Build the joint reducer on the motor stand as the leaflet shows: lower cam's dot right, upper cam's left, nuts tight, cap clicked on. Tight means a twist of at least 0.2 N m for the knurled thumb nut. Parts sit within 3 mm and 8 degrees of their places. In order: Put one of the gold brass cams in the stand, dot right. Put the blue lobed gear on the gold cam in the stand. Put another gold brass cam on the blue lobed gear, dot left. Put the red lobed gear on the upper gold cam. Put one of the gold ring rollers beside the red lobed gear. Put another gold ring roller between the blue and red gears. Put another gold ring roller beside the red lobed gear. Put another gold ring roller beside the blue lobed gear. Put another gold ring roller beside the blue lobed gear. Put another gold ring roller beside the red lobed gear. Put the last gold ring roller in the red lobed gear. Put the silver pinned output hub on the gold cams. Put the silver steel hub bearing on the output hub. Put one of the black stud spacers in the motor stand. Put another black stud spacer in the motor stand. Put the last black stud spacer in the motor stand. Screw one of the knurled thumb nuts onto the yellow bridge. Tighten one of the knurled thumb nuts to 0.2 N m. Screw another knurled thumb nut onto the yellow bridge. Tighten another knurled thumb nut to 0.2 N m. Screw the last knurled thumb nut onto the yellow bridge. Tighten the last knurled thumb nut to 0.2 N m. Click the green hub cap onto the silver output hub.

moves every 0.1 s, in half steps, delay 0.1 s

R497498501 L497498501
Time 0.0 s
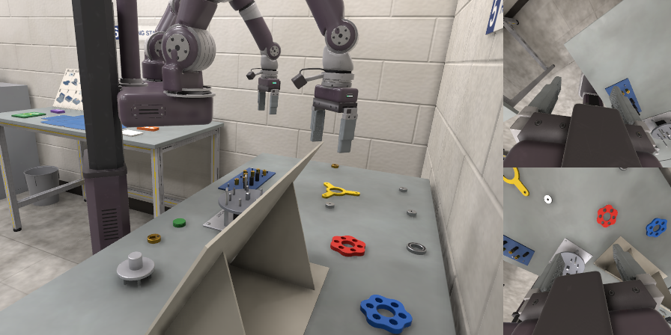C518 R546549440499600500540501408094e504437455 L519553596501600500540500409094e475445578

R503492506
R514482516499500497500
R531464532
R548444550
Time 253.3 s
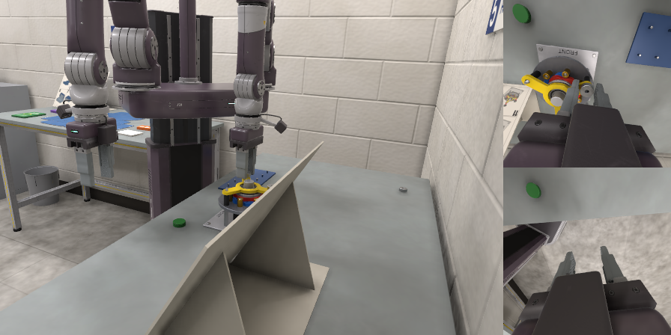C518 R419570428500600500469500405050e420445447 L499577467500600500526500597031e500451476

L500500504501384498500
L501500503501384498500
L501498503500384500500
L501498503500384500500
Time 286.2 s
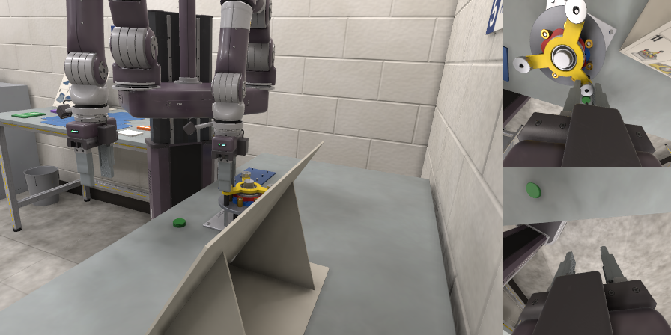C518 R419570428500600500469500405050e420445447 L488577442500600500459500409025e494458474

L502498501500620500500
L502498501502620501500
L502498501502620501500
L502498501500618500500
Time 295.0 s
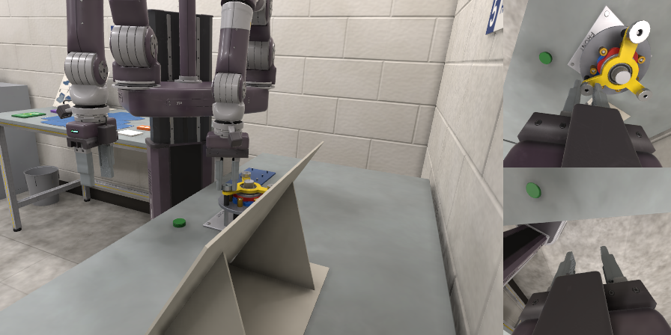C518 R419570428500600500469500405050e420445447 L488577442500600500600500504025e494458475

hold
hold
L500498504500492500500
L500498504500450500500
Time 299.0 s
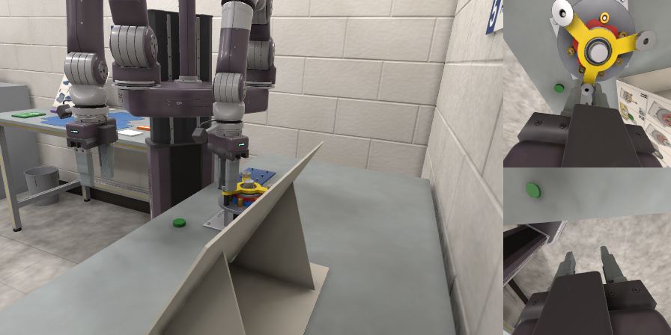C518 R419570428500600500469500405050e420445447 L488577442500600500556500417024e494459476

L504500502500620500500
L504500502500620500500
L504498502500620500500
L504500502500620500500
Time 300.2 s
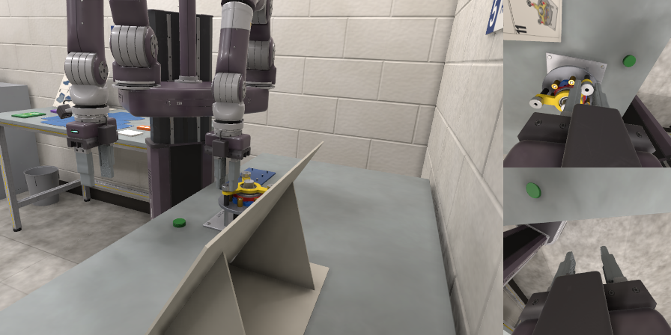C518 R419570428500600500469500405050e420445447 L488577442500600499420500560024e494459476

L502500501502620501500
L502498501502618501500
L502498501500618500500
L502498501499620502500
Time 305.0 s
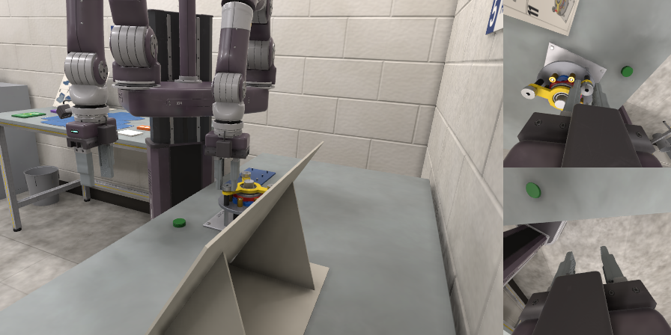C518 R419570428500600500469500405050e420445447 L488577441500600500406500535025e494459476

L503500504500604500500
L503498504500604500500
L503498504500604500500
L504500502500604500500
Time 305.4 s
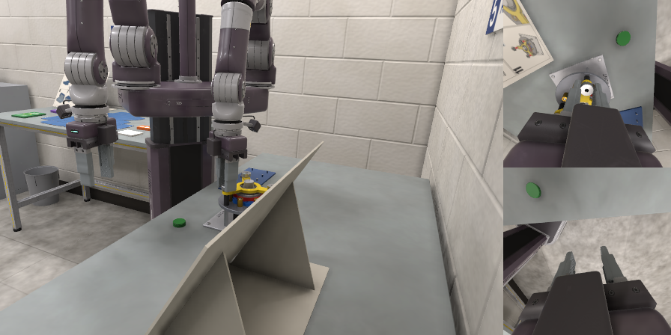C518 R419570428500600500469500405050e420445447 L488577442500600499460501592025e494459476

L504498502500604500500
L504498502500604500500
L504498502500604500500
L504498502500598500500
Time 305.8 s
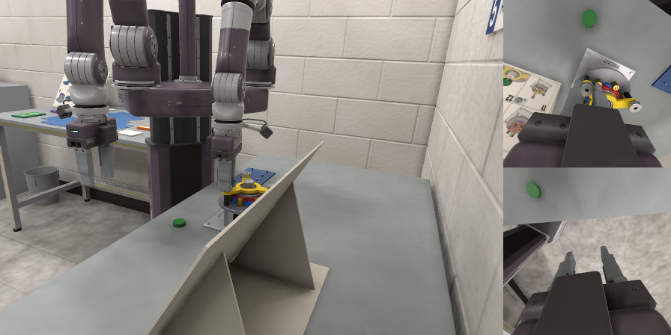C518 R419570428500600500469500405050e420445447 L488577442500600500537501593025e494459476

L504498500500560500500
L502498501500522500500
hold
hold
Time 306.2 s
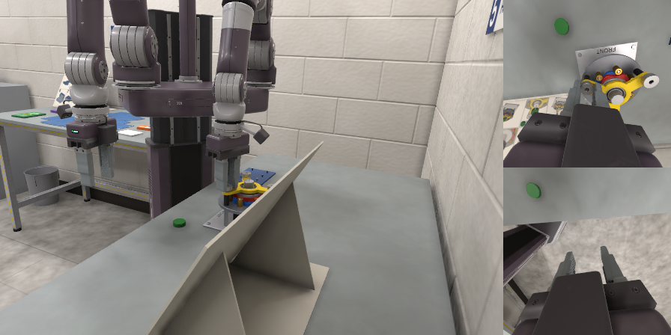C518 R419570428500600500469500405050e420445447 L488577442500600500569500573025e494459476

L501498503500520500500
L501498503500538500500
L501500503500530500500
hold
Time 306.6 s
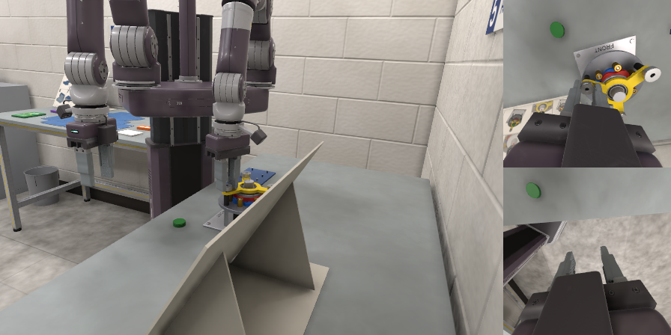C518 R419570428500600500469500405050e420445447 L488577442500600500580500560025e494459476

hold
L501498503500520500500
L501498503500538500500
L501498503500530500500
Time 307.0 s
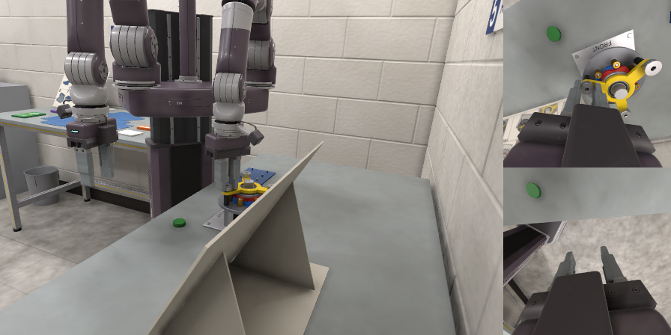C518 R419570428500600500469500405050e420445447 L488577441500600500587500550024e494459476

hold
hold
L501500503499524502500
L501500503499542502500
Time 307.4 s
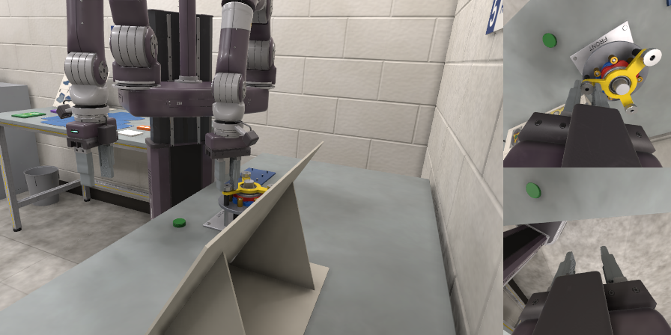C518 R419570428500600500469500405050e420445447 L488577441500600500591500541024e494459476

L501498503500530500500
hold
hold
L503498504500502500510
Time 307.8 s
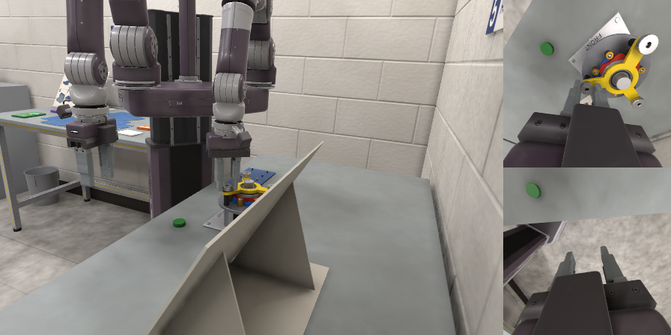C518 R419570428500600500469500405050e420445447 L488577441500600500597500525025e494459476

L501498503500502500506
L501498503
hold
hold
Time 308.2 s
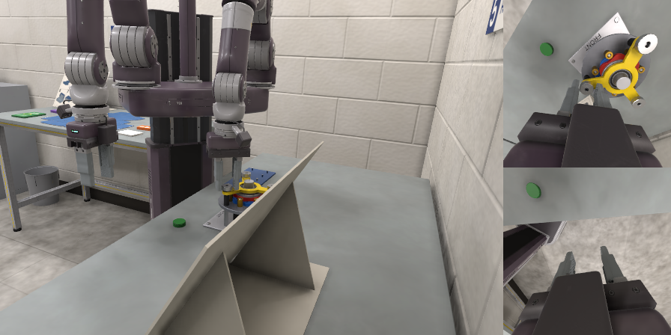C518 R419570428500600500469500405050e420445447 L488577442500600500597500524031e494459476

hold
L501486503
L503472504498498499500
L505470507498486499500
R503498504 L511474513500472500500
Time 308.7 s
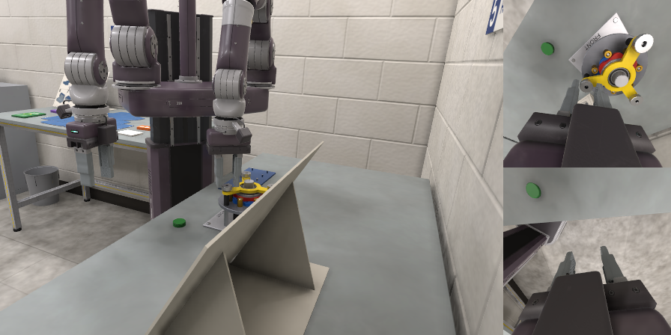C518 R419570428500600500469501405050e420445447 L488574442500600500597500524031e495457477

R511504506499502502500 L522480518500452500500
R523514512499504502496 L530482525500432500500
R545528521498508499500 L536486530500420500500
R565540527498512499500e548534489 L539490534500416500500e512490506
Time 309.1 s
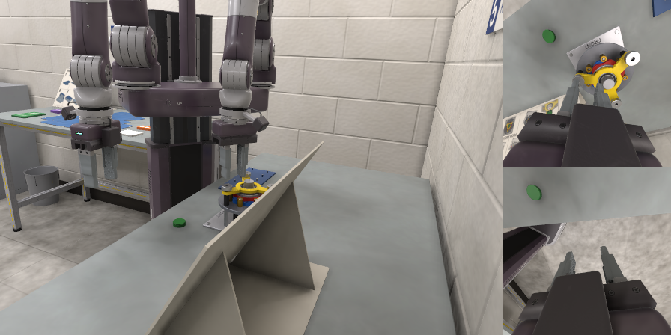C518 R422573429500600500467500406046e424448446 L493569446500600499578501563031e499451482

R577550533500514500500e562546503 L541492535502414501500e512490502
R584554537500516500500 L542492535502414501500
R587554541498516499500e574552514 L544494536500416500500e517492507
R585552540500516500500 L546496537501416498500
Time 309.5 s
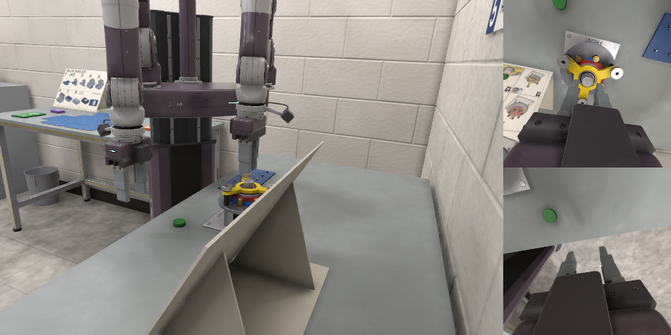C518 R439584436500600500457500410046e439459445 L503567453499600499523501597031e505447484

R579548534500516500500 L549498541501414498500
R574542527499514497500 L552498543501414498500
R555530520499510497500 L557498547500416500500
R536516514 L563500553500416500500
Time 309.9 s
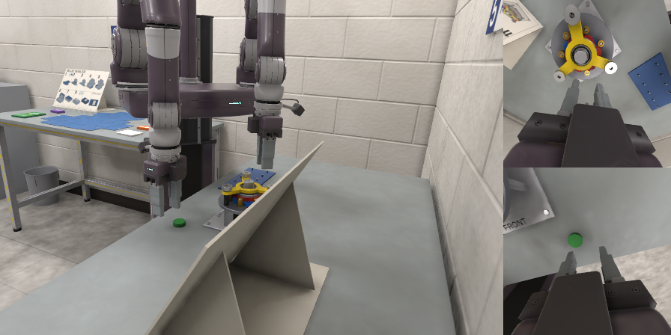C518 R455595443499600500447499415046e453469449 L514567461500600499459501591031e513444487

R518506505501502498500 L571502559503422499500
R506500501 L577502565503434499500
L580504568501458498500
L582506567501482498500
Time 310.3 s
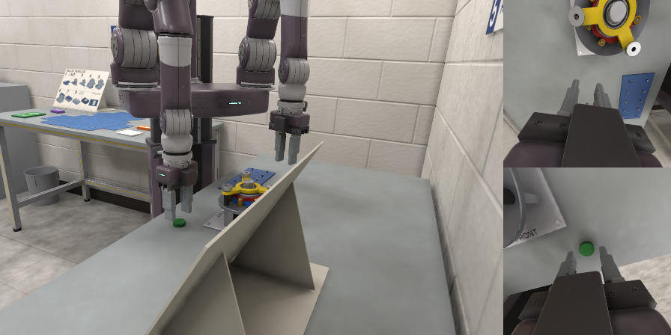C518 R459597444500600500446500416046e454470451 L530568474499600499417500557031e526443493

L582506567
L578506563501500498500
L558506548
L535504532
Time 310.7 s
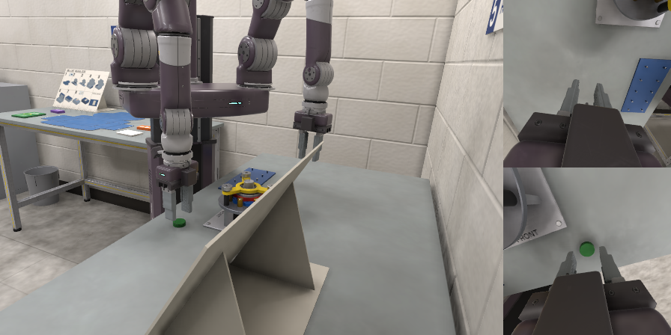C518 R459597444500600500446500416046e453470451 L546569486499600499415500552031e536444500

L517500515
hold
hold
hold
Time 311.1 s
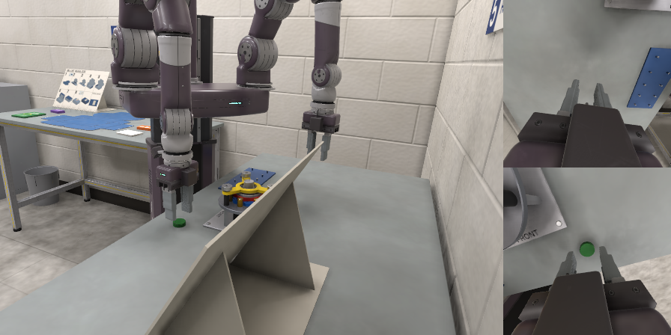C518 R459597444500600500446500416046e454470451 L551570490500600500415500552031e540445502

hold
hold
hold
hold
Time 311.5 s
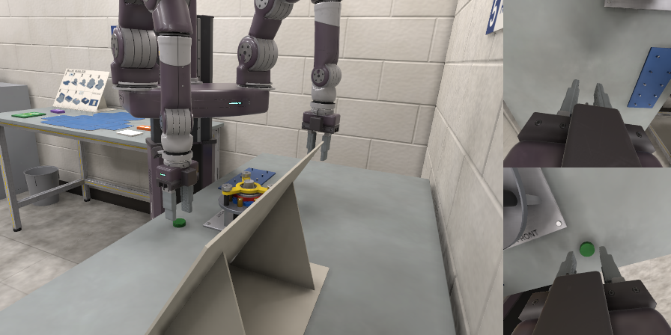C518 R459597444500600500446500416046e454470451 L551570490500600500415500553031e540445502

L497500501
hold
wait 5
R499510502
R499522502
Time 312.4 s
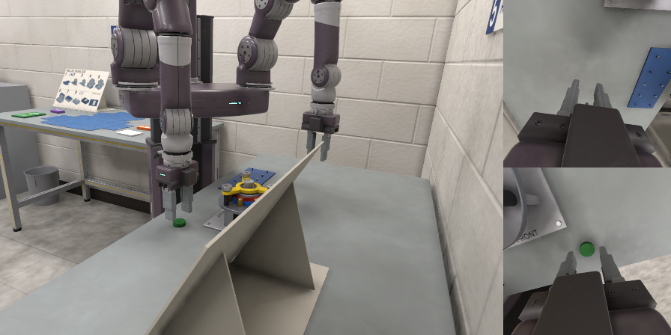C518 R459597444500600500446500416046e454471451 L551570490500600500415500553031e540445502

R499526502
R500524500
R499514502498500499500
hold
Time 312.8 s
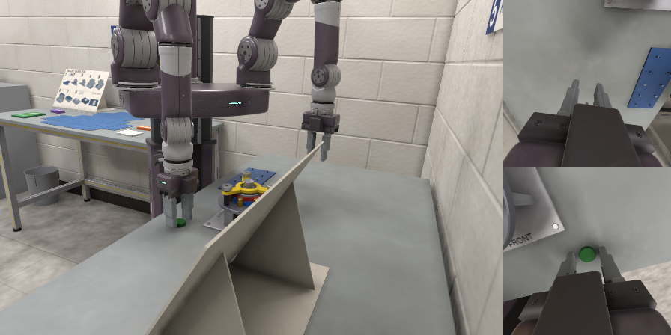C518 R459603444500600500446500416046e454476451 L551570490500600500415500553031e540445502

hold
R500498500500500500460
R500498500500500500460
R499500502500500500460
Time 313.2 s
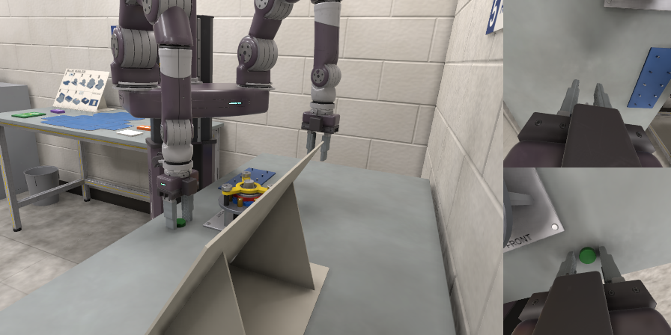C518 R459603444500600500446500416031e454476451 L551570490500600500415500553031e540445502

hold
R497498501
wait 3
R499500502
hold
Re505500494
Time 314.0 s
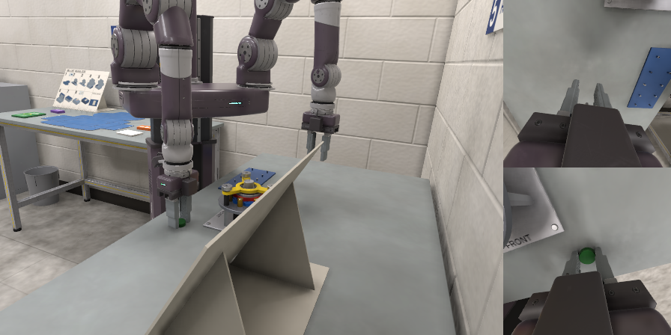C518 R459603444500600500446500416031e454476451 L551570490500600500415500553031e540445502

Re514498482 Le495502506
Re521498473 Le491504509
hold
hold
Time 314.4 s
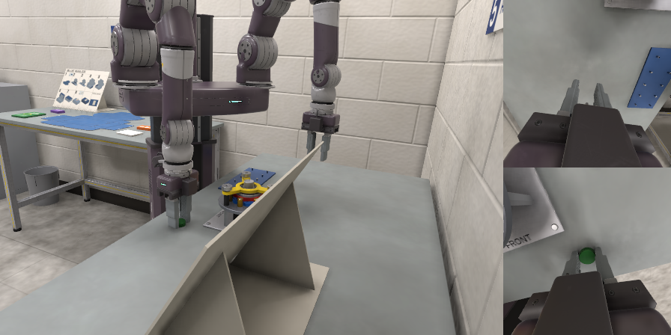C518 R459603444500600500446500416031e456475448 L551570490500600500415500553031e539445503

hold
R499480502
R501458503
R511426506
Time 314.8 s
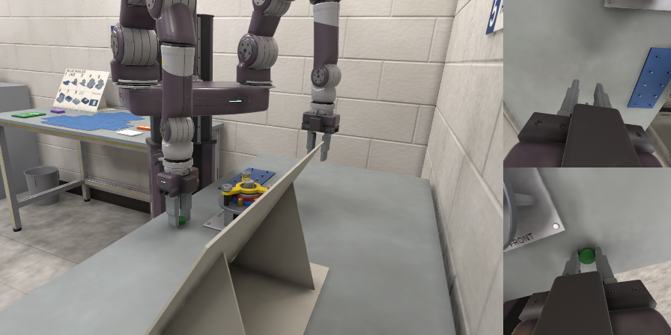C518 R459599444500600499446500416031e456471448 L551570490500600500415500553031e539445503

R528402508
R550396512
R570402516502502501500
R591418520 L500498500
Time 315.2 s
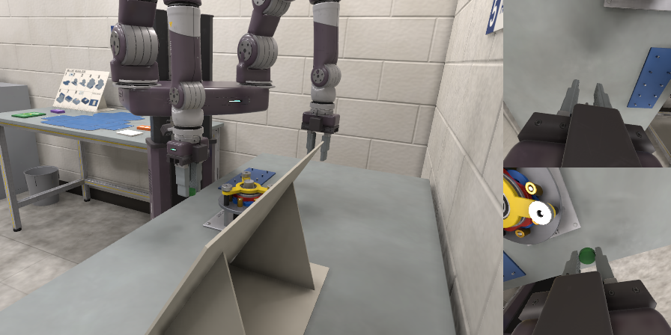C518 R467580446500600499446499416031e456456456 L551570490500600500415500553031e539445503

R603438524
R609462525
R605482523501502498500
R583502518501502498500
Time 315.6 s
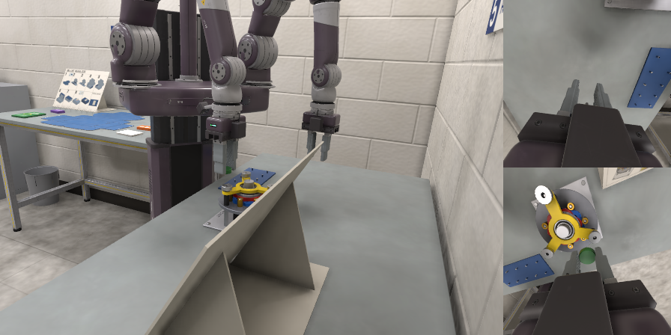C518 R492569450499600499445499417031e466449468 L551570490500600500415500553031e539445503

R556518513
R529522508
R512516504
R502508501
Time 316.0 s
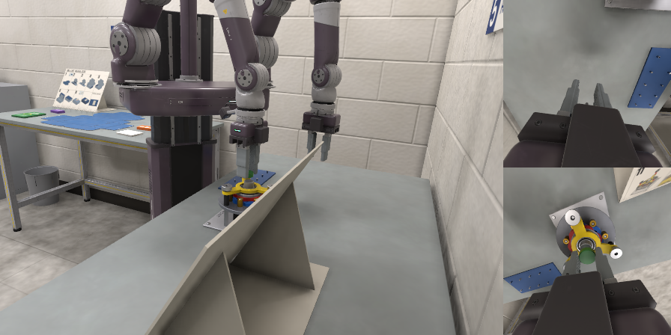C518 R500572452499600500444499417031e471453468 L551570490500600500415500553031e539445503

hold
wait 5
R496498500
hold
hold
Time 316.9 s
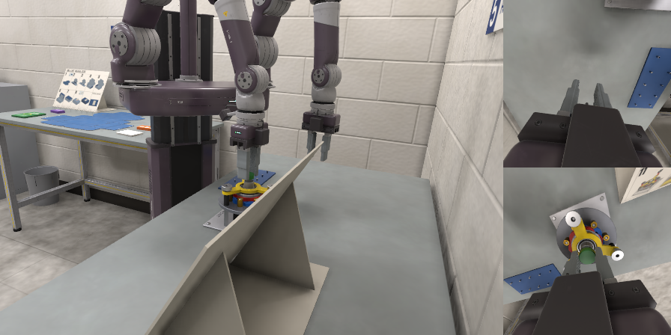C518 R500573452500600500444500417031e471454468 L551570490500600500415500553031e539445503

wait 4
R502500501
R502504501
R502510501
R500516500
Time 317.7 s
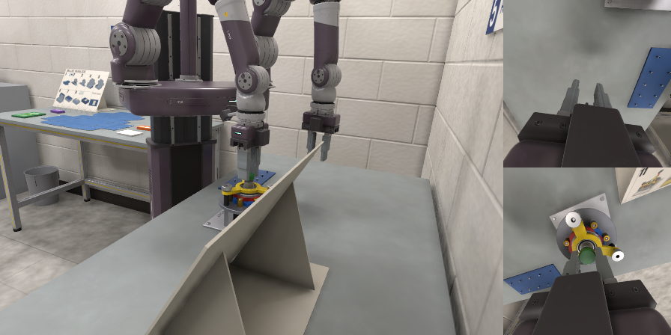C518 R501574452500600500444499417031e472454468 L551570490500600500415500553031e539445503

R498516499
R497514501
R497510501
R497510501
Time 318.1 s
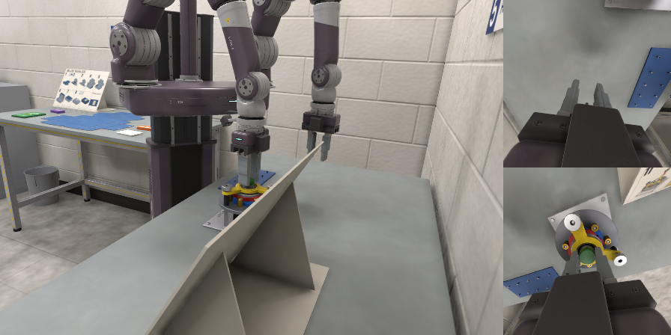C518 R501577452500600500444500417031e473457467 L551570490500600500415500553031e539445503

hold
hold
R496504503
R496498503
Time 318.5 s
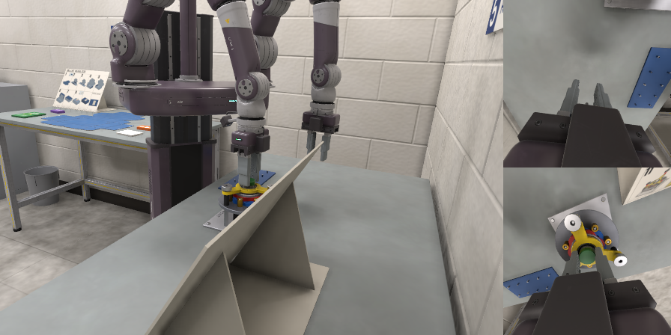C518 R501577452500600499444500417031e473457467 L551570490500600500415500553031e539445503

R496492503
R497488501
R497490501
R497494501
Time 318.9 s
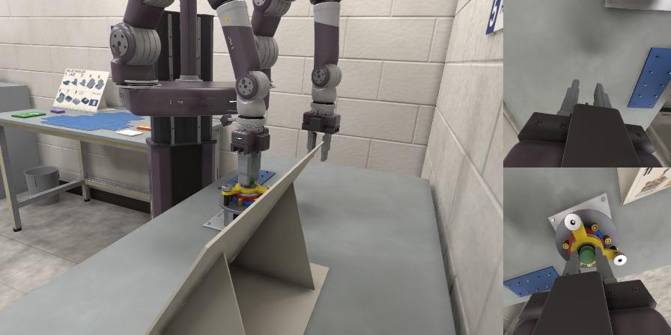C518 R501576452500600500444500417031e473456468 L551570490500600500415500553031e539445503

hold
hold
R497498501 L497498501500500500540
R497502501 L496498503500500500540
R497506501 L497498501500500500540
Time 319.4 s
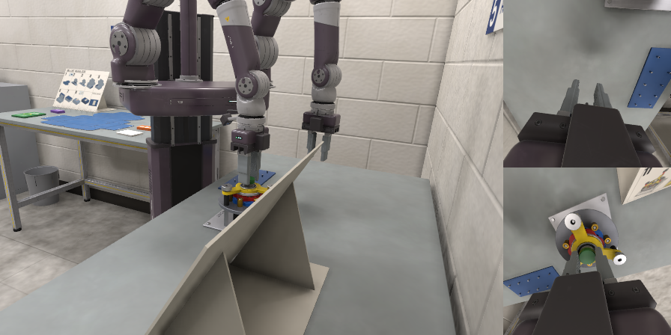C518 R501576452500600500444500417031e473456467 L551570490500600500415500553051e539445503

R497506501500500500511 L497498501500500500528
R497504501
hold
hold
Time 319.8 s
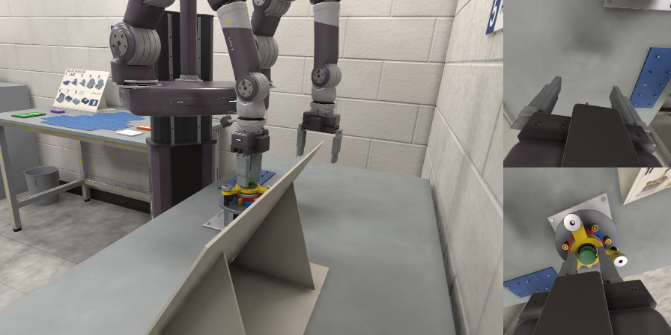C518 R501577452500600500444500417042e473457467 L551570490500600500415500553094e539445503

R497496501
R497480501
R493464501
R469450491
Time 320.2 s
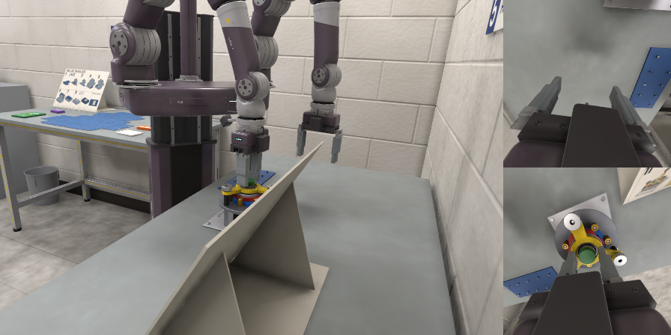C518 R501575452500600500444500417042e472454468 L551570490500600500415500553094e539445503

R440444480500500500540
R412460470500500500540
R392482464500500500540
R383500460502500501519
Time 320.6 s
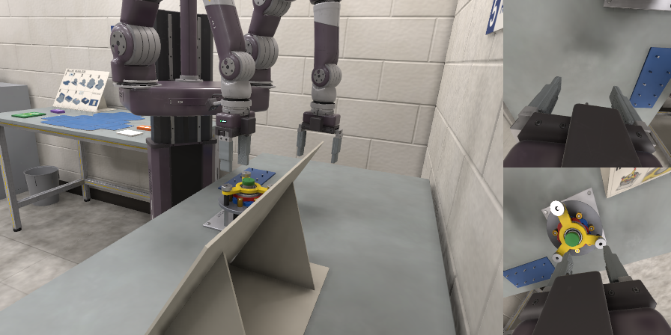C518 R486565447501600500445500417083e459445465 L551570490500600500415500553094e539445503

R383510460501500503500
R387516462
R396518466
R421514475 L499498502
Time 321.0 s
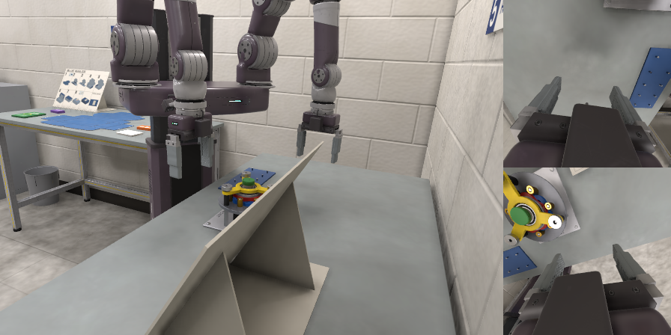C518 R462568438501600501445501417094e446445457 L551570490500600500415500553094e539445503

R449510485
R474506493
hold
hold
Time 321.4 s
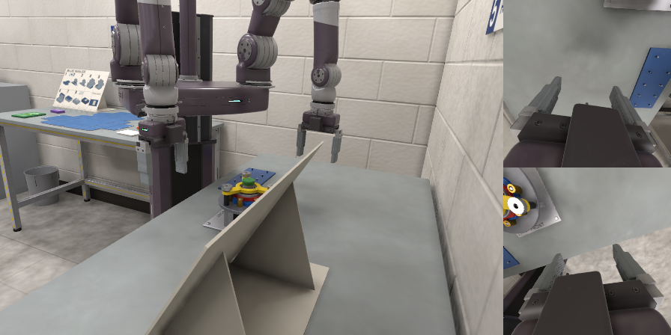C518 R453570435501600501445501417094e443446454 L551570490500600500415500553094e539445503

hold
hold
hold
hold
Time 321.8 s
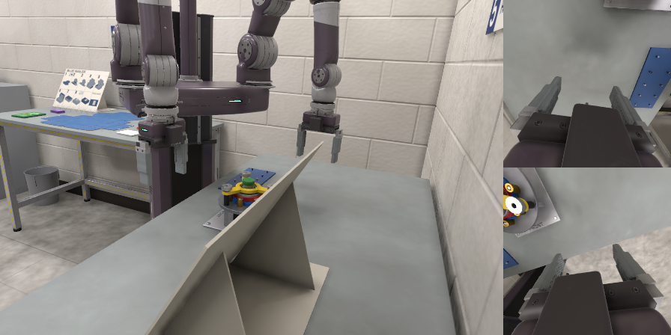C518 R453570435500600500445500417094e443446454 L551570490500600500415500553094e539445503

hold
hold
hold
hold
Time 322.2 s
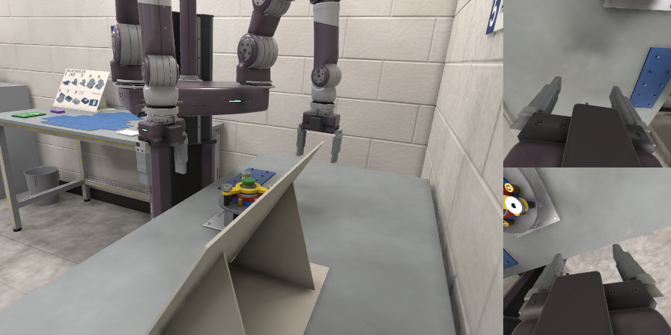C518 R453570435500600500445500417094e443446454 L551570490500600500415500553094e539445503

hold
hold
hold
hold
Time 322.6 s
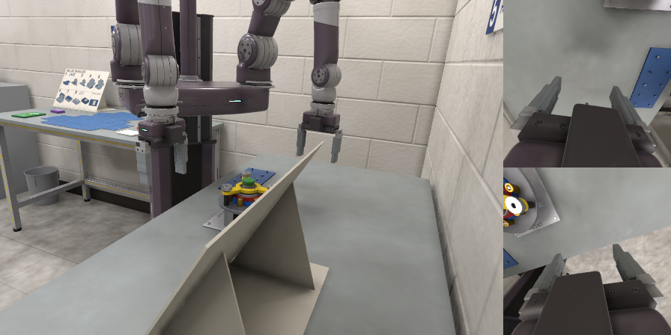C518 R453570435500600500445500417094e443446454 L551570490500600500415500553094e539445503

done
